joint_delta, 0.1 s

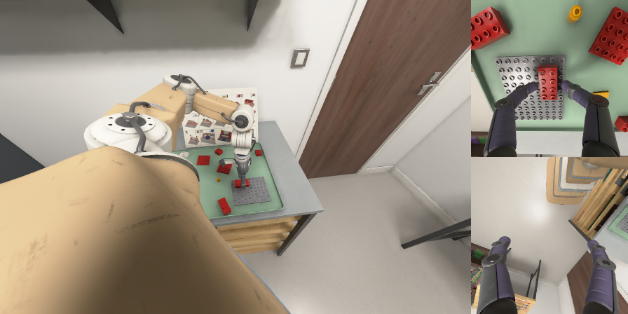R joints 150 27 -103 113 -84 54 83, 283 -200 419, 0 0 -100, 0 100 0, 126, tips 0 -74 146, 0 74 147. L joints 74 66 -96 110 -71 -12 18, 300 400 40, 0 -3 -100, 41 91 -3, 38, tips 0 27 146, 0 -27 147. Torso joints 561. Base. Head 58 46. Camera 60 70 612, 37 59 -72, 84 -54 0

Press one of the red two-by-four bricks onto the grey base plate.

R501501501502500500501500 L515498506516473504522502t500501500i500499500 B500500500
